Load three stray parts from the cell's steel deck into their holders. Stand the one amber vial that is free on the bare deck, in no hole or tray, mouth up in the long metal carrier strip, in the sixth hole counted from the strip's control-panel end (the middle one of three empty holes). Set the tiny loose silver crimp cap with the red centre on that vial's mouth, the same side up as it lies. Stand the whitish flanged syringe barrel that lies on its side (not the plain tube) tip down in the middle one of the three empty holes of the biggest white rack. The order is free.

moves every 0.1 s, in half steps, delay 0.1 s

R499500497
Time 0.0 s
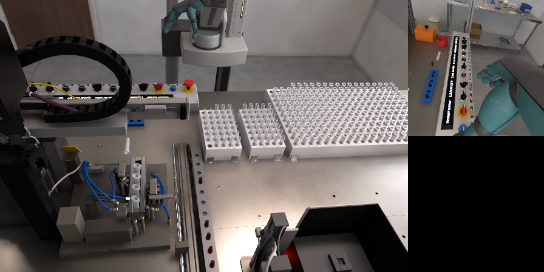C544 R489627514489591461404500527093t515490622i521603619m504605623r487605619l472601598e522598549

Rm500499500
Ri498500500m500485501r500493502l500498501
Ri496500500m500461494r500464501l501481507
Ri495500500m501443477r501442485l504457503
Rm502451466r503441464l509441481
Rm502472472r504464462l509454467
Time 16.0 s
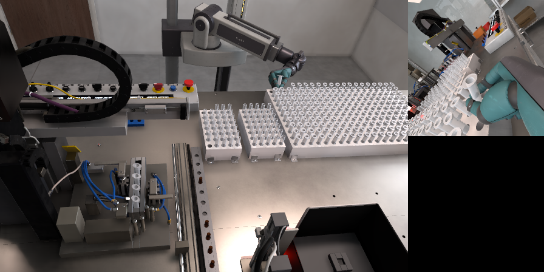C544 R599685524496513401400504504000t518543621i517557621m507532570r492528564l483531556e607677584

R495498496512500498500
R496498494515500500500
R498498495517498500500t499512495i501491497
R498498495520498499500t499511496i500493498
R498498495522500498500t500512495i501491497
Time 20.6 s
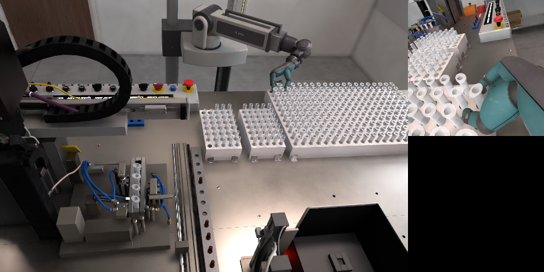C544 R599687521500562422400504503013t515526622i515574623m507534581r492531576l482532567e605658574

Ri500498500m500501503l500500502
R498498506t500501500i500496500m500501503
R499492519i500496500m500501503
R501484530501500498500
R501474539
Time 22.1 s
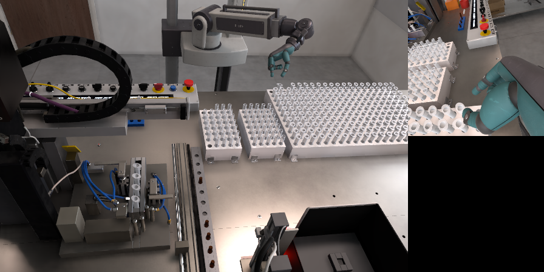C544 R591668523500566425403518516011t515526622i515569623m507536587r491531578l482532570e599638572

R411470436503510503500
R408476439504512501500
R406482443504512501500
R404490449503512503500
R403498452503512503500
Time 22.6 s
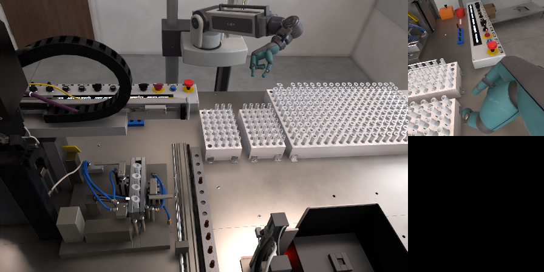C544 R567661507492569428405516526011t515526622i515569623m507536587r491531578l482532570e582631556

R400502454503512503500
R399504457503512503500
R397506461503512503500
R396508465503512503500
R395512467503512503500
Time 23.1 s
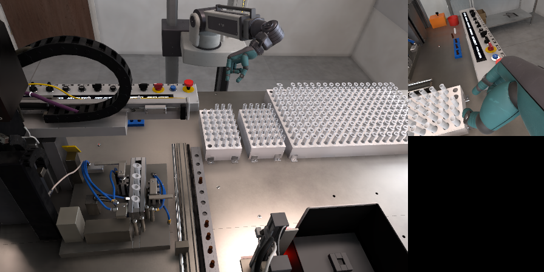C544 R540661496483572432408513537011t515526622i515569623m507536587r491531578l482532570e564631543

R397514467505512504500
R396516469505510504500
R395518471503510503500
R395518473503510503500
R395518473503510503500
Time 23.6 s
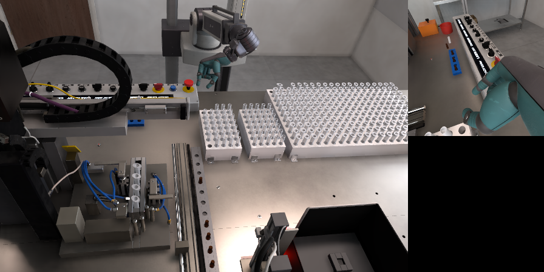C544 R512665488475574437412510546011t515526622i515569623m507536587r491531578l482532570e544634532

R395518473503510503500
R396518475503510503500
R396520475503510503500
R397522478503510503500
R395524477504510501500
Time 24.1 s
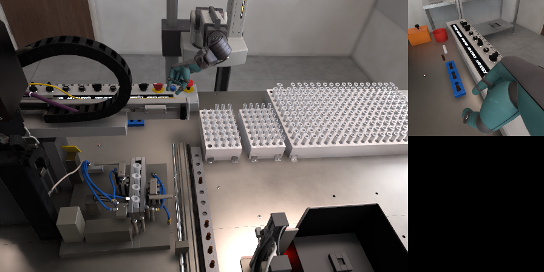C544 R483669482469575442416507554011t515526622i515569623m507536587r491531578l482532570e523638523

R395522477504508501500
R395522477503508503500
R397524478501508503500
R396524475501508503500
R395526477503508503500
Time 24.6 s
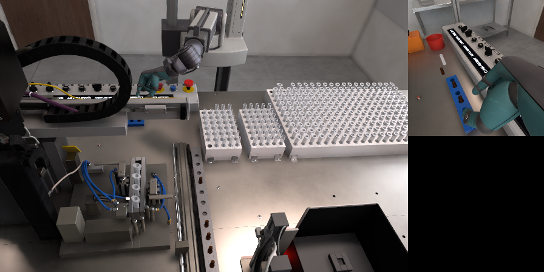C544 R455675477464576446420504560011t515526622i515569623m507536587r491531578l482532570e501642513

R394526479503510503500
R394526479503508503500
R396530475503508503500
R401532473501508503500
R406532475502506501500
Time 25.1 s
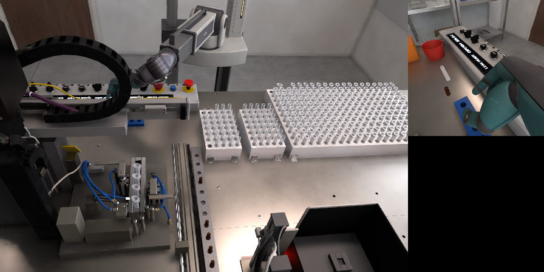C544 R426682472458577452425501567011t515526622i515569623m507536587r491531578l482532570e478648503

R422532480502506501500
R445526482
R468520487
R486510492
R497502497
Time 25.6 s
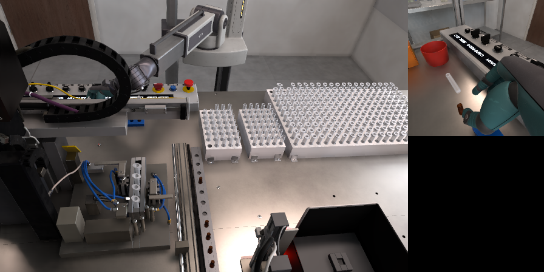C544 R408689467456577454428501570011t515526622i515569623m507536587r491531578l482532570e462654496

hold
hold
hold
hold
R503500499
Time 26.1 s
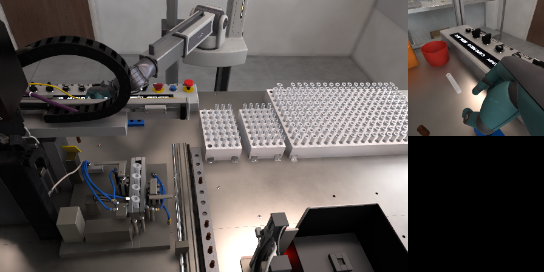C544 R408689467456577454428500570011t515526622i515569623m507536587r491531578l482532570e462654495

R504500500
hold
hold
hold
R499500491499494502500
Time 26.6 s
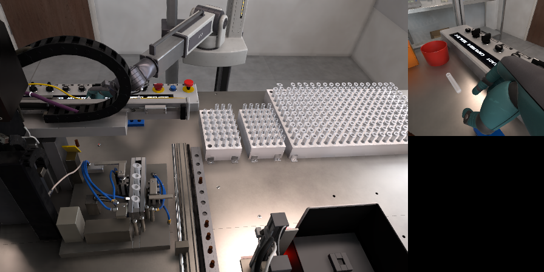C544 R408689467456577454428500570011t515526622i515569623m507536587r491531578l482532570e462654496

R498502484499486502500
R496502479500476500500
R494502472497470501500
R494504467497466501500
R494504467497464501500
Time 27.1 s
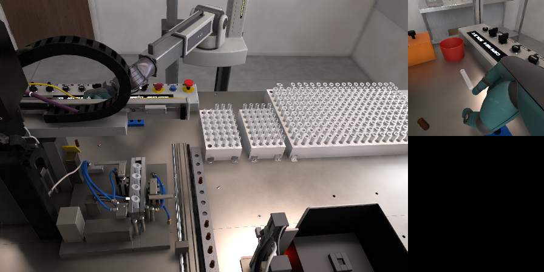C544 R407690462463576447418500557011t515526622i515569623m507536587r491531578l482532570e461655498

R494502467497464501500
R494502465497464501500
R493502465497464501500
R492502467496464500500
R493504469496466500500
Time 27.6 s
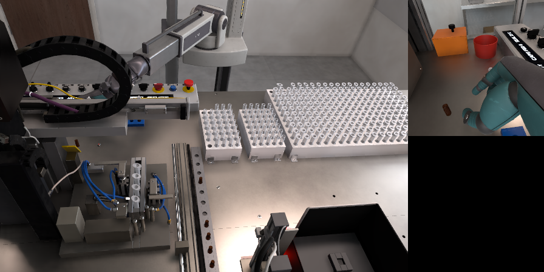C544 R406690452484575436403500524011t515526622i515569623m507536587r491531578l482532570e454656502

R491504473497470501500
R493502480497476501500
R496500488498484499500
R499500493500492500500
hold
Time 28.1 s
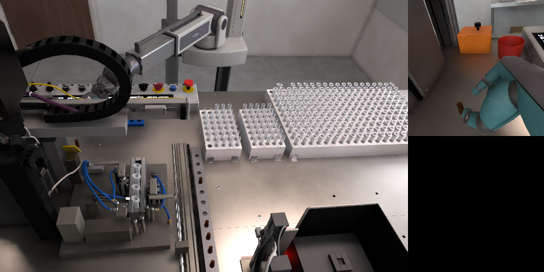C544 R405691446498573432400500503011t515526622i515569623m507536587r491531578l482532570e447657503

hold
hold
R503514488
R503526477
R500528472
R499526471
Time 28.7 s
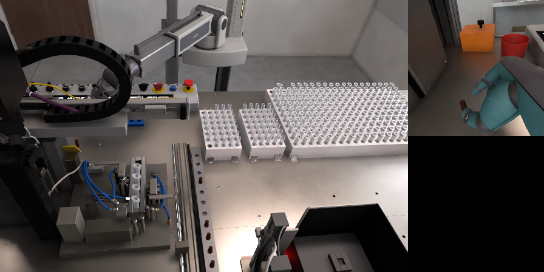C544 R405694444498573432400500503011t515526622i515569623m507536587r491531578l482532570e446660501

R500522478
R502516484
R501506492
hold
R501500498
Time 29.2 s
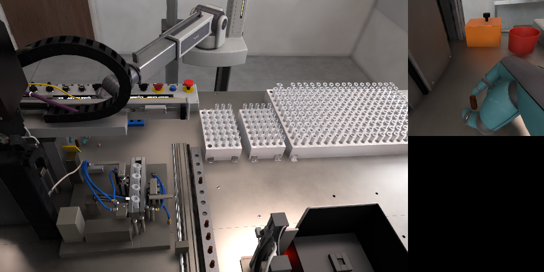C544 R405699439498573432400500503011t515526622i515569623m507536587r491531578l482532570e446664496

hold
Rt500501500i500497500
Rt500504500i501493499
hold
Rt500504500i500497500
Rt499504500i499501500
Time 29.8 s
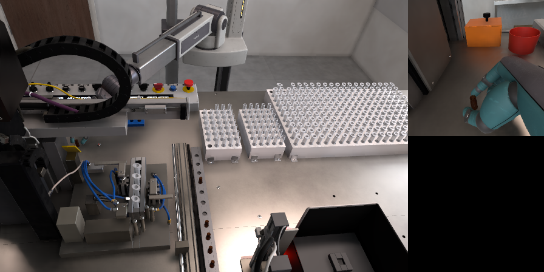C544 R405699439498573432400500503005t515529622i516563622m507536587r491531578l482532570e446664496

Rt499504500i499501500
Rt500504500i500497500
Rt500505500i500497500
Rt500504500i500499500
Rt500504500i500498500
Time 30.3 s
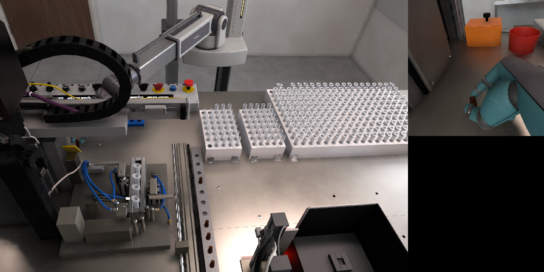C544 R405699439498573432400500503000t515534622i516562622m507536587r491531578l482532570e446664496

R500498500t500504500i501495499
R503488499t500500499i500499500
R505476498t501505498i501495499m500500499r500500498
R509466495t501510496i501491498m500498496r500499496l501500497
R509462495t502512495i502489497m500498496l502499496
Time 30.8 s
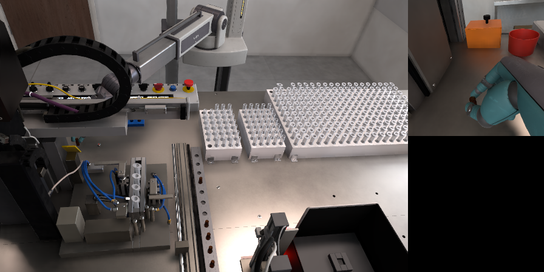C544 R405696439498573432400500503000t515537622i516560622m507536587r491531578l482532570e446662496

R506476496m500498496r500499496
R503490497t502513495i502489497m500498496r500499496l501499496
Rt501512496m500498496r500499496l501499496
Rm500499496r500499496l501499496
R504502500m500499496r500499496l501500496
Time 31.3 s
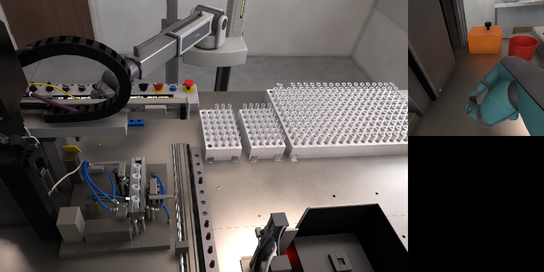C544 R406691438498573432400500503000t515538621i517559622m507534581r492530572l483530563e447657496

R522500498498498499500t502513495m500499496r500499496
R547498495498496499500m500499496r500499496l500500498
R572494492500494500500m500499496r500499496l500500498
R590494491500494500500m500499496r500500496
R601494491500494500500m500499496l500501499
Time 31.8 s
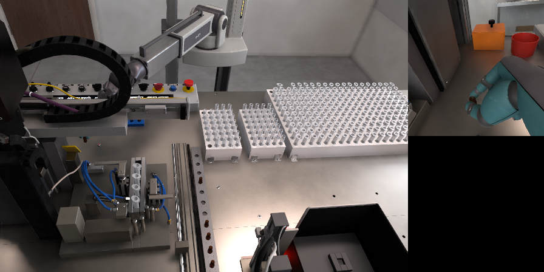C544 R416690437500573432400500500000t515538622i517559622m507532576r492528567l483530558e455657496

R608492489500492500500
R606492489500492500500m500500497r500500497
R606494489501492498500
R607494487501490498500
R606494482500490500500
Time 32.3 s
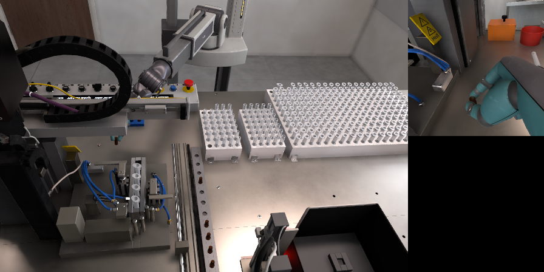C544 R444688434504573432400500494000t515538622i517559622m507532571r492528564l483531557e477655497

R604496477500490500500
R603498474500490500500
R600498471501488498500
R599498468501488498500
R595498461500488500500
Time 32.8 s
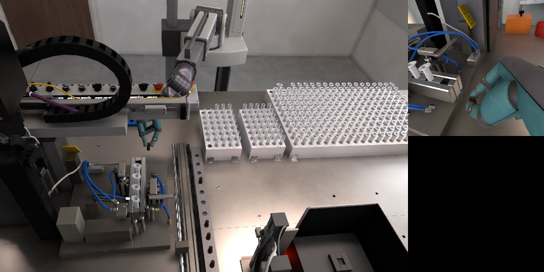C544 R472687428510573432401500485000t515538622i517559622m507532570r492528564l483531557e498655494

R591496450500486500500
R586496442500484500500
R584498435500484500500
R579498426500486500500
R571500419501486498500t503513495m500501500
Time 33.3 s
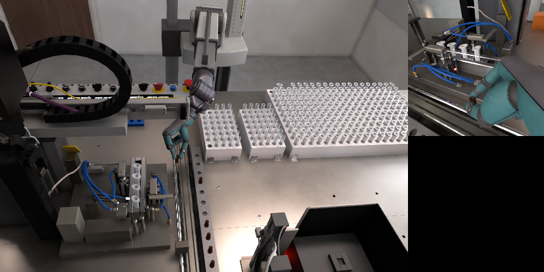C544 R497687415518573434404499473000t515538622i517559622m507532570r492528564l483531557e515654482

R563504418501486498500
R559508416498486499500
R550518419498486499500
R542526426500488500500
R525530448
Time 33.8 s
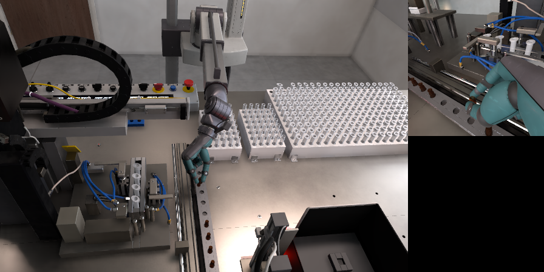C544 R515689392527573438408500461000t516538622i517559622m507533570r492528564l483531557e525655462

R510530470500496500500
R501518487
hold
R496500500
hold
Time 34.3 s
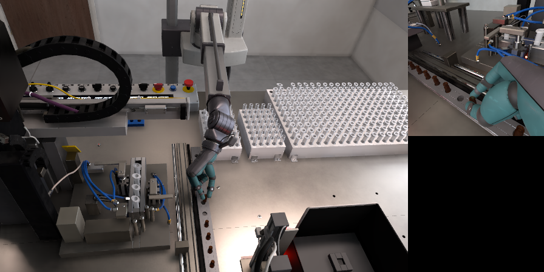C544 R519694384529574439410500457000t516538622i517559622m507533570r492528564l483531557e527660454

hold
hold
hold
R497500501
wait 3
R498500499502500494500
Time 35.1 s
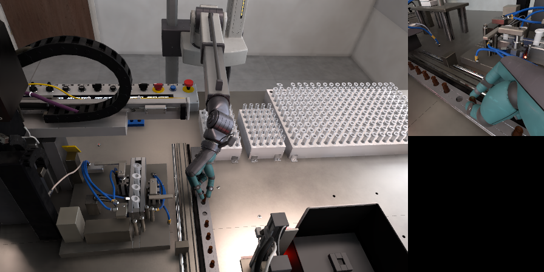C544 R518694384529574439410500457000t516538622i517559622m507533570r492528564l483531557e527660454

R496502499504502491500
R496504499
R500508500501500498500
R500510500
R498510499
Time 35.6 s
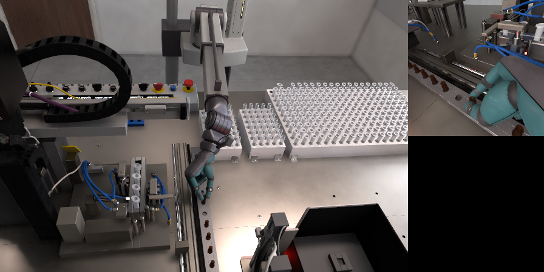C544 R518696384532573440409504458000t516538622i517559622m507533570r492528564l483531557e525660454

R498508499
R500510500
hold
hold
R501508498
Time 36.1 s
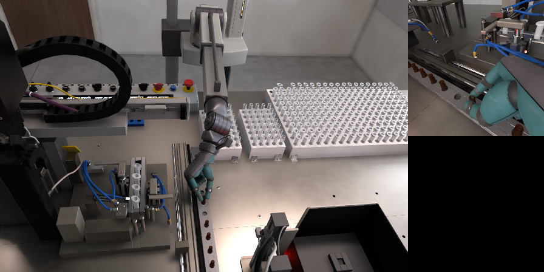C544 R518696385532573439409504458000t517539621i517559622m507533570r492528564l483531557e525661454

hold
hold
R503510499
R503514499
hold
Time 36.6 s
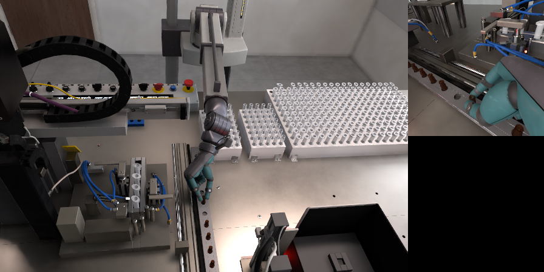C544 R517697385532573439409504458000t518540621i517560622m507533570r492528564l483531557e525661454

R503512497t500510496
hold
hold
R505502498t498509497i501487496
R503494497
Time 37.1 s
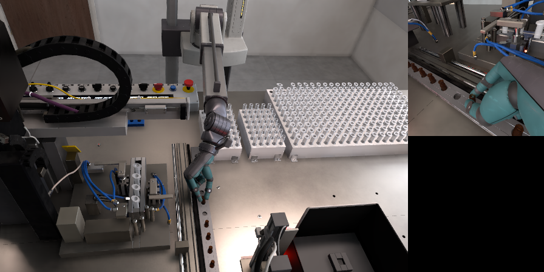C544 R517697385532573439409504458000t518540621i517560622m507533570r492528564l483531557e525662454

R501490496
R497488497
Rt502512496
R498496499
hold
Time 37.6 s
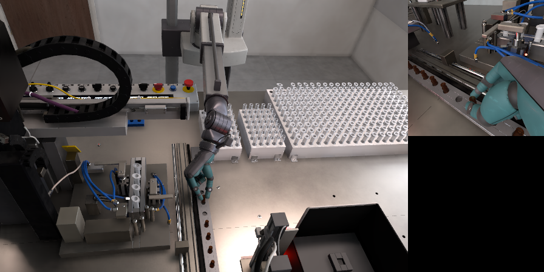C544 R518695384532573440409504458000t516538622i516559622m507533570r492528564l483531557e525659453

hold
R500504500
R500508500
R500510500
R500510500
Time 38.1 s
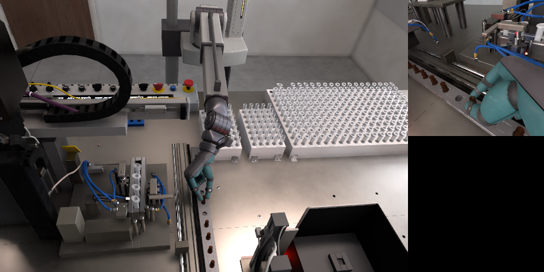C544 R518696384532573440409504458000t516538622i516559622m507533570r492528564l483531557e525660453

R498510499
R498510499
hold
hold
hold
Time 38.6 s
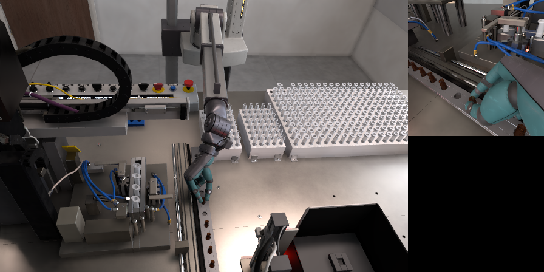C544 R518698384532573440409504458000t516538622i516559622m507533570r492528564l483531557e525662453

Rt501511496i501491498
Rt500499500i500505501m500500502r500501500
Rt499477504i499519502m500500503r500500503l500500502
Rt498460502i498539498m500502508r499501506
Rt500462500i499533497m500503512r499502511l500500509
Rt501474497i501519497m500501507l500500511
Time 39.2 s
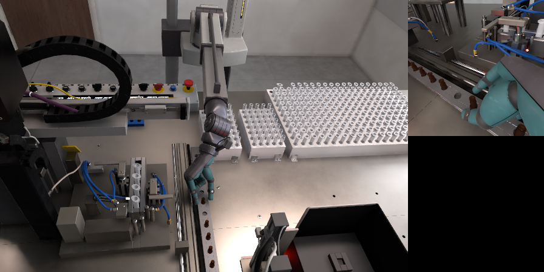C544 R518698384532573440409504458024t515518626i515580623m507533574r492529567l483531558e525662453

Rt501487497i501510497m500502507r500502507l500501509
Rt500493498m500501505r500501503l499502506
Rl500501502
R498490506t500502500i500495502l500501502
R493472512t500506500i500491503
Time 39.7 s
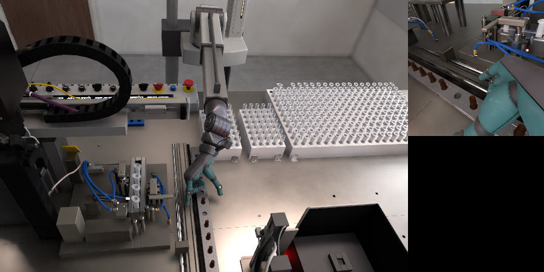C544 R518698384532573440409504458064t515491622i515603619m507536586r492531578l482532570e525662453

R487454532502504501500t500509500i500489503
R484444556506508502500t500510500i500490499
R480444576507510503500t500509497i500490492
R474454587507512505500t500511489i500490486
R465464592509512506500t500510488i501490486
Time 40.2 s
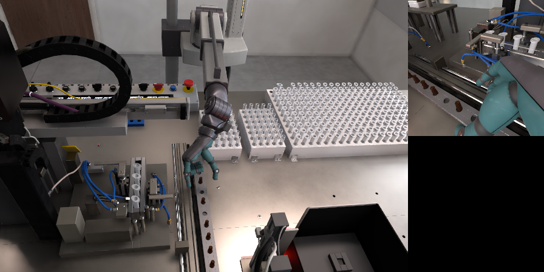C544 R514686395528575441407504462043t515503622i515587619m507536587r491531578l482532570e524651463

R459472591511512504500t500508489i501490491
R448480587511514504500t501508493i501490497
R435488582509512504500t501509494i501491499
R424496571509510504500t502510496
R414504558509508504500t501510498i501495500
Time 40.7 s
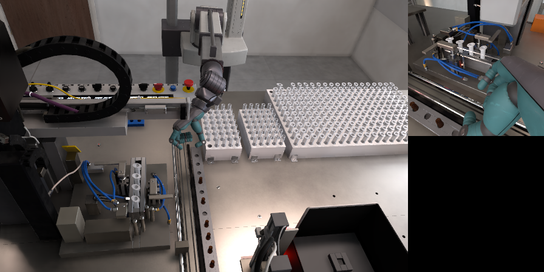C544 R502679420518581444404503473020t516519606i517571606m507536587r491531578l482532570e519643483

R406512546509508504500t500505499i501493498m500500499r500499498l500500499
R399520537507506503500t500499500i500499500m500501500r500500499l500500501
R396524527507504503500t500500499i500501500l500500501
R397526521507504503500i500499499
R398528517506504502500t501508497i502490495m500499497r500499497l501500498
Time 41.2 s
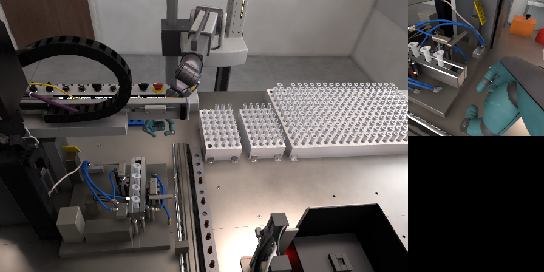C544 R476683432513585449402502479011t517526604i518566605m507536586r492531578l482532570e500645491

R396530517506504502500t500500501i500501500m499500500r499500500l500500501
R398526517506502502500t500500501i499502501r500500501l500500501
R399522520506502502500i499506503m500500502r500500501
R400518523506504502500
R402516525507504505500
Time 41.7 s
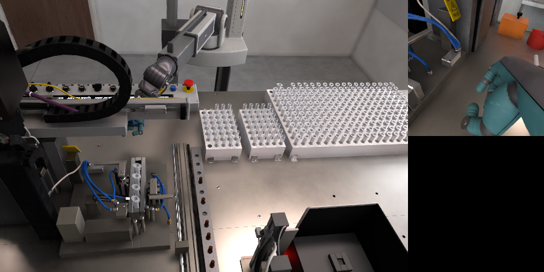C544 R451690437511588453402502481007t517528604i518564604m506537586r491531578l481532570e477650493

R406518525507504505500
R411524523506504502500
R430528513504504501500
R456532502
R480524496501502503500
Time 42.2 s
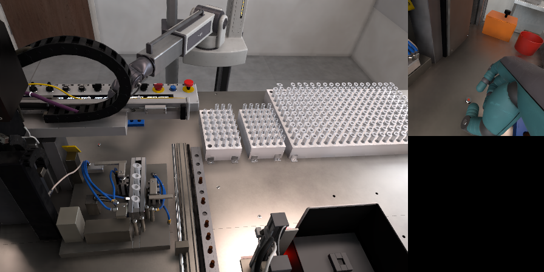C544 R424696444508590458401501484008t518528604i518567605m506536587r491531578l481532570e458654495

hold
hold
hold
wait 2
R503502497
hold
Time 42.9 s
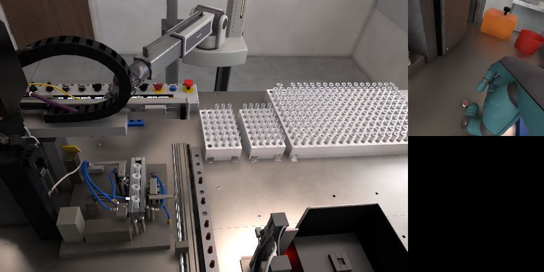C544 R422699444506591458401500485008t518528604i518567605m506536587r491531578l481532570e456656495

R503500499
hold
hold
R503510488
R504522478
R504530480
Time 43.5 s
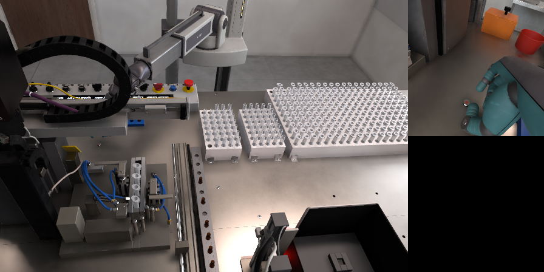C544 R422700443506591458401500485008t518528604i518567605m506536587r491531578l481532570e457657494

R503530488
R500524496
R500518500
hold
hold
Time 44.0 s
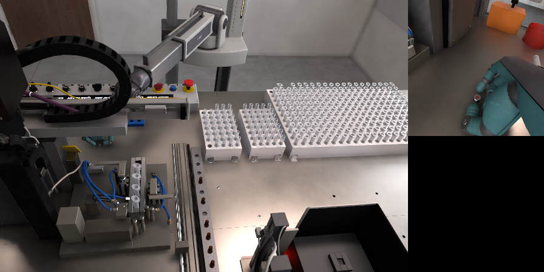C544 R423707440506590458401500485008t518528604i518566605m506536587r491531578l481532570e457663491

R501504498
hold
Rt500501500i499499500
Rt500505500i500496500
hold
Ri501496500
Ri501496500
Rt499502501i500496500
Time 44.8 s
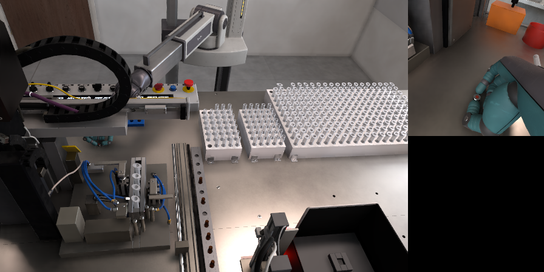C544 R423707440506591458401500485000t518533603i519561604m506536587r491531578l481532570e457663491

Ri500496499
R498496499t499503501i500495499
R498488499t499500500i500499499
R501480498t500502498i500498499m500499498r500499497l501500498
R506474496t501504498i501497498m500498496r500499496l502499496
